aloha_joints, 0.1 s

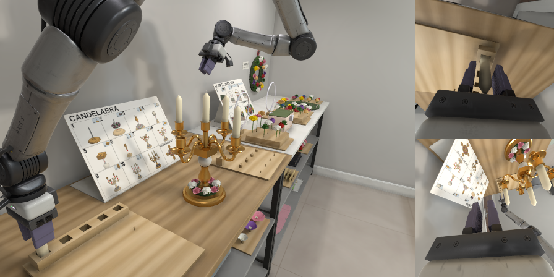R joints -38 23 12 140 52 -79 -49, 222 -255 390, 28 49 -82, -86 50 0, 15. L joints 35 32 -83 39 77 -40 -99, 441 401 85, 0 0 -100, 95 -32 0, 34. Torso joints 724. Base. Camera 0 749 473, 19 -92 -34, -98 -21 2
[0.615, 0.565, -1.451, 0.684, 1.337, -0.699, -1.724, 0.36, -0.670, 0.400, 0.204, 2.441, 0.908, -1.370, -0.861, 0.16, 0.724, 0.000, 0.000, 0.000]

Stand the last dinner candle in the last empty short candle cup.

[0.613, 0.564, -1.452, 0.684, 1.335, -0.698, -1.722, 0.34, -0.671, 0.401, 0.204, 2.441, 0.908, -1.370, -0.861, 0.16, 0.724, 0.000, 0.000, -0.001]
